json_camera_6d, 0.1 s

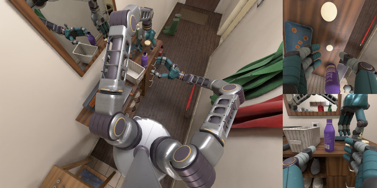R 150 -279 1140, -91 -39 16, 43 -83 35, 116, tips 0 -73 232, 37 71 234, 0 71 234, -37 71 234. L 47 -479 1192, 0 39 92, 98 16 -7, 74, tips 0 53 232, 37 -50 234, 0 -50 234, -37 -50 234. Camera 1020, 0 -39 -92
{"right": {"position": [0.150, -0.279, 1.140], "rotation": [0.000, -0.387, -0.922, 0.425, -0.835, 0.350], "gripper": 0.116, "thumb": [0.000, -0.073, 0.232], "index": [0.037, 0.071, 0.234], "middle": [0.000, 0.071, 0.234], "ring": [-0.037, 0.071, 0.234]}, "left": {"position": [0.047, -0.479, 1.192], "rotation": [0.173, -0.905, 0.388, 0.985, 0.158, -0.069], "gripper": 0.074, "thumb": [0.000, 0.053, 0.232], "index": [0.037, -0.050, 0.234], "middle": [0.000, -0.050, 0.234], "ring": [-0.037, -0.050, 0.234]}}

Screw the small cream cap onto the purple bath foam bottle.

{"right": {"position": [0.150, -0.279, 1.140], "rotation": [0.001, -0.386, -0.922, 0.424, -0.835, 0.350], "gripper": 0.116, "thumb": [0.000, -0.074, 0.232], "index": [0.037, 0.071, 0.234], "middle": [0.000, 0.071, 0.234], "ring": [-0.037, 0.071, 0.234]}, "left": {"position": [0.047, -0.470, 1.218], "rotation": [0.172, -0.909, 0.380, 0.985, 0.157, -0.070], "gripper": 0.075, "thumb": [0.000, 0.053, 0.232], "index": [0.037, -0.050, 0.234], "middle": [0.000, -0.050, 0.234], "ring": [-0.037, -0.050, 0.234]}}
